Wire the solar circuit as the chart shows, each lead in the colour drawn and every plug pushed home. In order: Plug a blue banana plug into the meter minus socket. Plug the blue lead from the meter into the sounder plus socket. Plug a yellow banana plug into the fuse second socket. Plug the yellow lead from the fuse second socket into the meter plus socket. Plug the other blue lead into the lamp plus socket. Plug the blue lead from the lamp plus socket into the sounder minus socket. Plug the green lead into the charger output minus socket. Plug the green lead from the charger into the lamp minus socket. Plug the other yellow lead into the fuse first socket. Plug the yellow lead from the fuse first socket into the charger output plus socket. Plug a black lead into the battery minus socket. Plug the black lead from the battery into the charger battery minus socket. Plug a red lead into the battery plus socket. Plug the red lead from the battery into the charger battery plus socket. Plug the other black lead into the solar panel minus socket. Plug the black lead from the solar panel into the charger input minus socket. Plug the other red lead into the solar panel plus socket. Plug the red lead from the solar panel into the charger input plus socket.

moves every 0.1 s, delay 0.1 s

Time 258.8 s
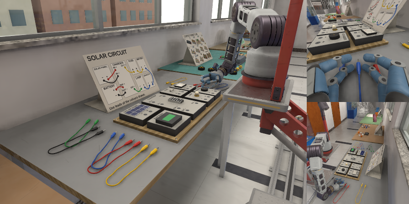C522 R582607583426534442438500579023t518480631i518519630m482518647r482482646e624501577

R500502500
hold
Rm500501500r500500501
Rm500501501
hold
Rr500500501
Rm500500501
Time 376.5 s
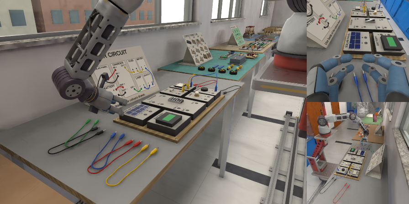C522 R466587446540557572588497453022t518480631i518518628m482518647r482482646e504482404

R491516487514487495500
R491518488514487496500
R493521489512489497500
R496521492509492498500
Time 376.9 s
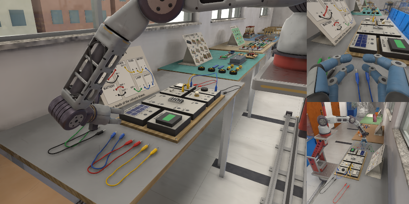C522 R462594441530540587595499468022t518480631i518518628m482518647r482482646e506498395

R498518496505495499500
R500515498503497499500
R500509499
hold
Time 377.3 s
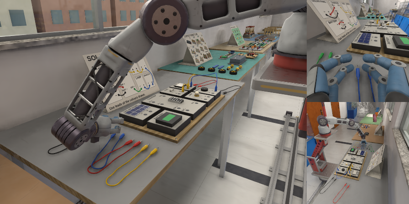C522 R462600440526535590596499473022t518480631i518518628m482518647r482482646e507507393

hold
hold
R500501501
R499503501
R499505500
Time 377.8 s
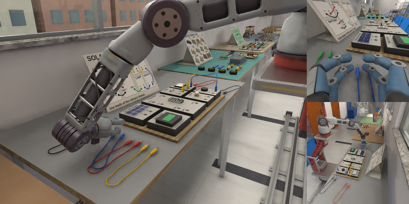C522 R462600440526535590596499473022t518480631i518518628m482518647r482482646e507508394

R500506500500499500500
R500507500
R500507501
R500507500
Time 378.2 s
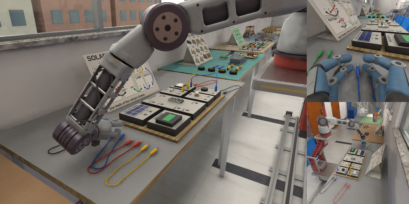C522 R461602440525535590596499473022t518480631i518518628m482518647r482482646e508511394

R500506500499499500500
R500506500
R499506501
R500506500500499500500
